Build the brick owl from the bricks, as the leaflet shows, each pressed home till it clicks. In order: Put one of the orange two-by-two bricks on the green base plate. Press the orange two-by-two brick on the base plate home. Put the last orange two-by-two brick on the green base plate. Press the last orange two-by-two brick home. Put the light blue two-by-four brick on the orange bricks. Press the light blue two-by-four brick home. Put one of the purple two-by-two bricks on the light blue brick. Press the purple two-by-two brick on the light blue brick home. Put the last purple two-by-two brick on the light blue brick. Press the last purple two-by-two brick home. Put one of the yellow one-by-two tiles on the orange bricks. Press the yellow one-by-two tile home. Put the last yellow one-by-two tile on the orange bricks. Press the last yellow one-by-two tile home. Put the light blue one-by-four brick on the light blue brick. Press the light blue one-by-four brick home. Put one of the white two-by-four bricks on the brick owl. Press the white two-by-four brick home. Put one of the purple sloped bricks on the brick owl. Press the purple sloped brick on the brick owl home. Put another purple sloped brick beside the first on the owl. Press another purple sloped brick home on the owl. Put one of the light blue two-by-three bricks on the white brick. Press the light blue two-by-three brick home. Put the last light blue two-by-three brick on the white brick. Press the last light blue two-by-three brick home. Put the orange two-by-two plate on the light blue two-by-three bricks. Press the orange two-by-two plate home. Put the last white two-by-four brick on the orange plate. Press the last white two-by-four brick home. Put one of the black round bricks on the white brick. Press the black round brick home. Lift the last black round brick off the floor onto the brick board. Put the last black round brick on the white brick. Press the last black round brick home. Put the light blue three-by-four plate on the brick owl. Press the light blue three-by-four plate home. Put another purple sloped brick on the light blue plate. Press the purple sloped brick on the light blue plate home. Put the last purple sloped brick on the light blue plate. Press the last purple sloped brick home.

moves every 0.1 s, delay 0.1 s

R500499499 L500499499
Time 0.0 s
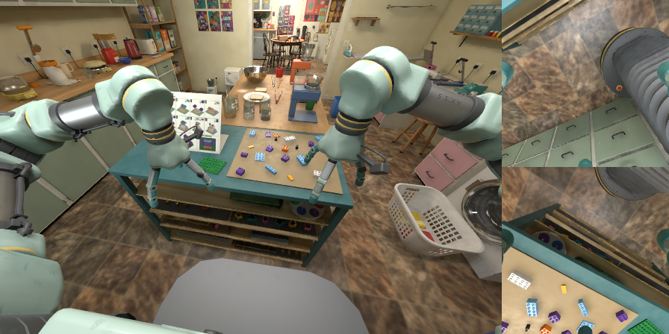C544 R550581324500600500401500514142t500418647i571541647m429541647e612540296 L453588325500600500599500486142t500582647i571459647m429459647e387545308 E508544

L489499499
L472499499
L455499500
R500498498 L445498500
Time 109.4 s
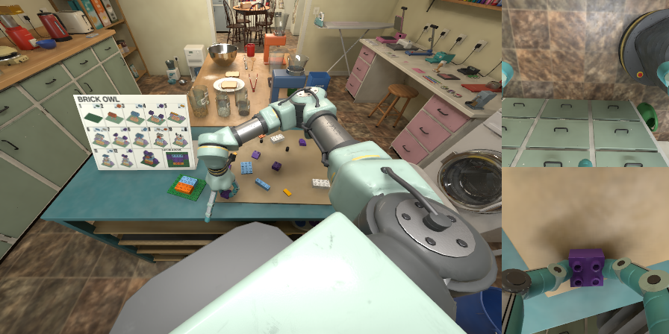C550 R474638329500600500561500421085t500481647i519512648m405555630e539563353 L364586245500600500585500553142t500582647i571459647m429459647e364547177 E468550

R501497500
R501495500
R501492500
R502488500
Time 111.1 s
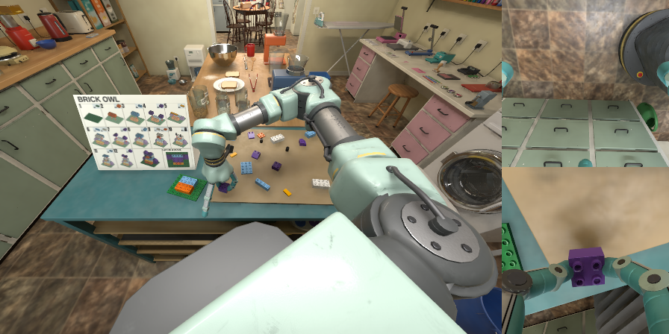C550 R472627330500600500566500425085t500482647i520511648m405555630e537556353 L364586245500600500585500553142t500582647i571459647m429459647e364547177 E468550

R478498508501479499500
R478498508501478499500
R478498508500478500500
R478498508500478500500
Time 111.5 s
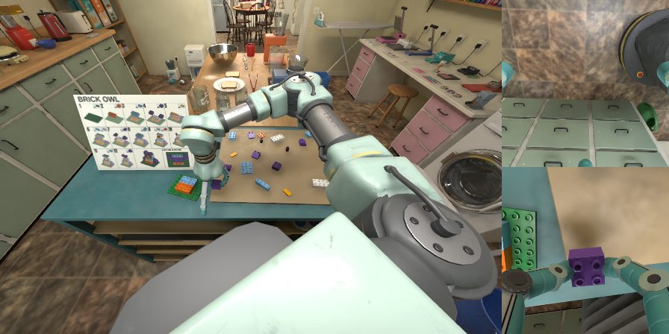C550 R465627333502600500581499442085t500482647i520511648m405555630e530554353 L364586245500600500585500553142t500582647i571459647m429459647e364547177 E468550

R479498508500478500500
R479498508500478499500
R479499509500478499500
R478499509500478499500
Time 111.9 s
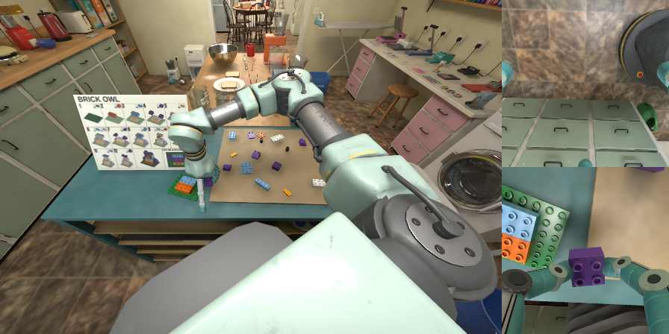C550 R458627336502600500593498463085t500482647i520511648m405555630e523552351 L364586245500600500585500553142t500582647i571459647m429459647e364547177 E468550

R478499509500478500500
R479499509501478500500
R479499509500478500500
R479498509500478500500
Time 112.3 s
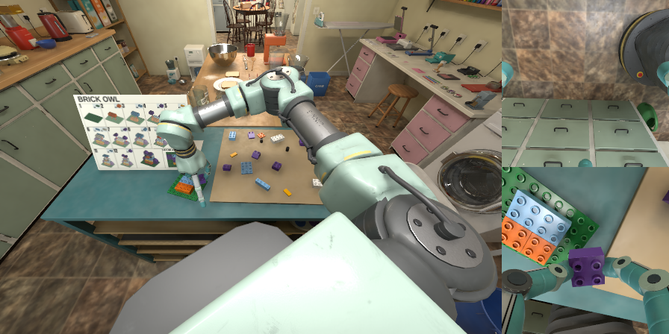C550 R451627339503600501599497486085t500482647i520511648m405555630e516550349 L364586245500600500585500553142t500582647i571459647m429459647e364547177 E468550

R478498509500478499500
R478498508500478499500
R478499508501478499500
R478499508500478500500
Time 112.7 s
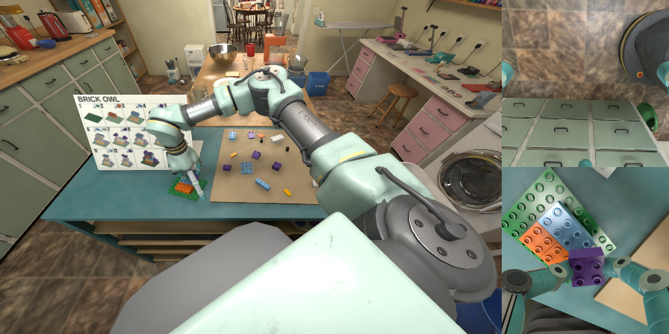C550 R444627341504600501599496510085t500482647i520511648m405555630e509549347 L364586244500600500585500553142t500582647i571459647m429459647e364547177 E468550

R479499508500478500500
R479498509500478500500
R479499508501478499500
R478499508501478499500
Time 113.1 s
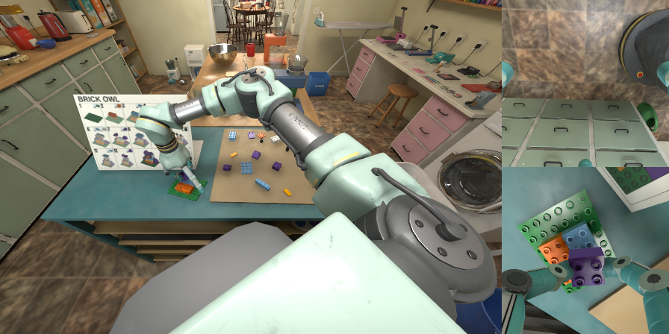C550 R437627344504600502594495533085t500482647i520511648m405555630e502549344 L365586245500600500585500553142t500582647i571459647m429459647e365547177 E468550

R478499508500478499500
R479500508500479500500
R483507507500482500500
R488515505500487500500
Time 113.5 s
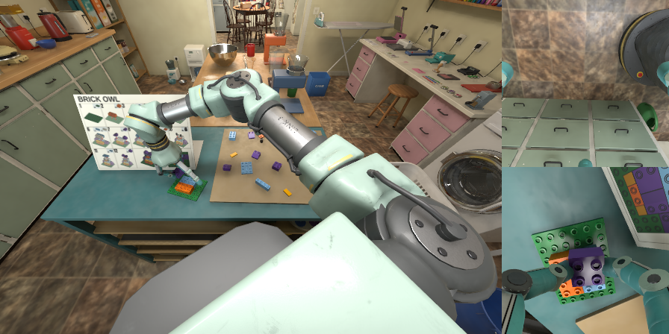C550 R430627347505600504584494554085t500482647i520511648m405555630e495550339 L364586244500600500585500553142t500582647i571459647m429459647e365547177 E468550

R494520503500492500500
R498520501
R501514500
hold
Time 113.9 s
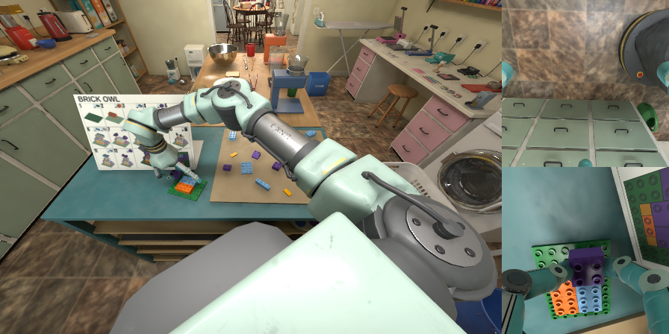C550 R427633348505600504578494562085t500482647i520511648m405555630e492554338 L365586245500600500585500553142t500582647i571459647m429459647e365547177 E468550

hold
hold
hold
R502501499
R503502499
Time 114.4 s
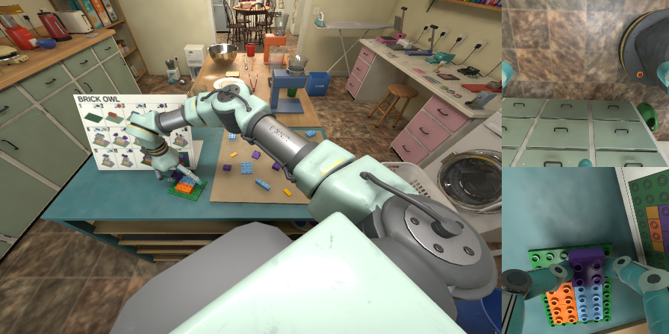C550 R427635348504600504578494562085t500482647i520511648m405555630e492555338 L365586245500600500585500553142t500582647i571459647m429459647e365547177 E468550

R504503498501500500500
R505503498
R505503498
R505503498501500501500
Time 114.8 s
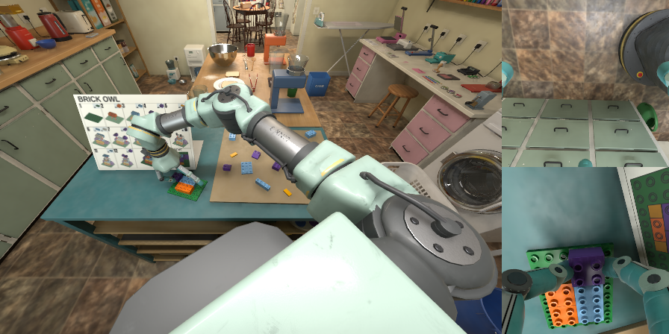C550 R428636348505600505578494562085t500482647i520511648m405555630e493555338 L365586245500600500585500553142t500582647i571459647m429459647e365547177 E468550

hold
hold
hold
hold
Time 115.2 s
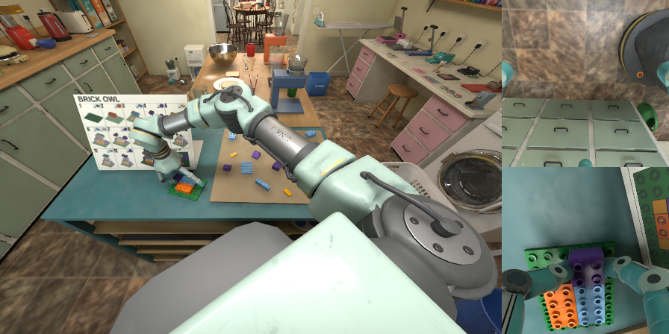C550 R428637348504600505578494562085t500482647i520511648m405555630e493556339 L365586245500600500585500553142t500582647i571459647m429459647e365547177 E468550

hold
R502499500
R502499500499500500500
R502500500
R501500500
R501501500
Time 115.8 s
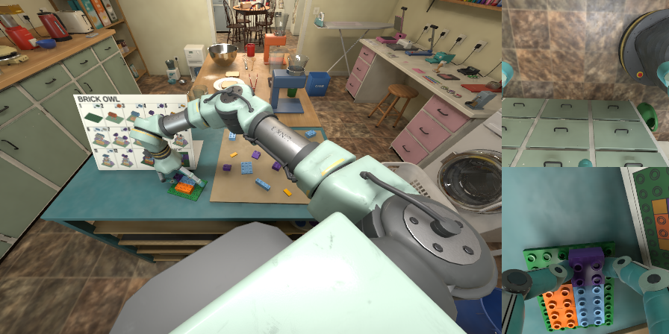C550 R428637348504600504578494562085t500482647i520511648m405555630e493556339 L365586245500600500585500553142t500582647i571459647m429459647e365547177 E468550

R501501499
R501501499
R502501499
hold
hold
R502500499
R502498499
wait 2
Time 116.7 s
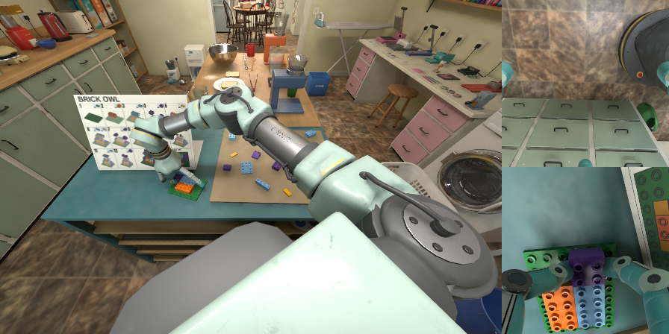C550 R428638348504600504578494562085t500482647i520511648m405555630e493556339 L364586245500600500585500553142t500582647i571459647m429459647e364547177 E468550

hold
Rt500489499i508505500
Rt500492497i507504499
Rt500492497i506505499
Rt500488500i507505500
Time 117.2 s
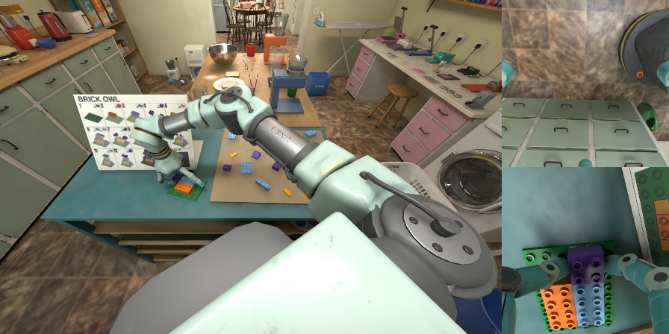C550 R428638348504600504578494562095t500474644i526515647m405555630e493556339 L365586245500600500585500553142t500582647i571459647m429459647e365547177 E468550

R501499500t500492502i504503500
Ri502501500
hold
Rt500501501
hold
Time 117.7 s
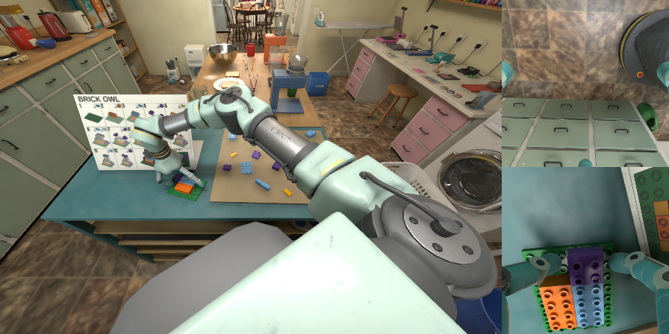C550 R428638348504600504578494562102t500466647i530517647m405555630e493556338 L365586245500600500585500553142t500582647i571459647m429459647e365547177 E468550

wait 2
R502494499
R502490499
R502485500
R501484500500499501500
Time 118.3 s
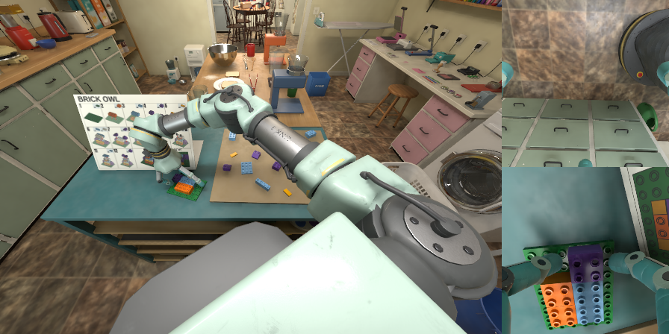C550 R428636348504600504578494562102t500466647i530517647m405555630e493555339 L365586245500600500585500553142t500582647i571459647m429459647e365547177 E468550

R499483502498495502500
R497485504495492504500
R497489504
R499494503497495503500
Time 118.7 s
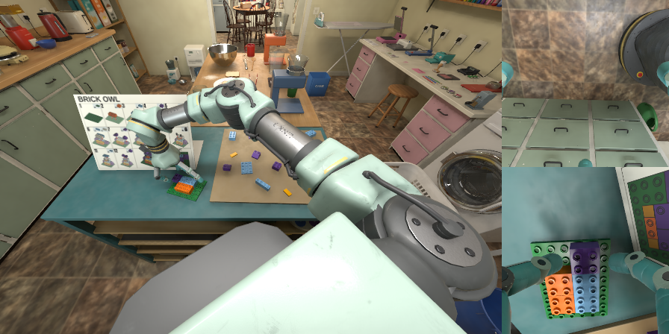C550 R427631349501600501574498567102t500466647i530517647m405555630e495553339 L365586245500600500585500553142t500582647i571459647m429459647e365547177 E468550

hold
R501498500
R501498499500500500500
hold
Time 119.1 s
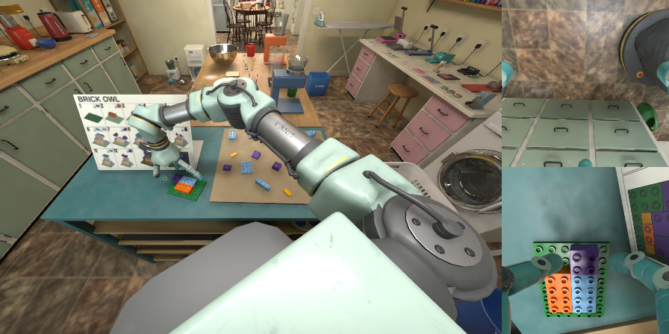C550 R427633348500600500572500569102t500466647i530517647m405555630e495555339 L366588242500600500584500554142t500582647i571459647m429459647e367549175 E468550

hold
hold
Rt500509503i494496502
Rt500506504
Rt500508503i494496502
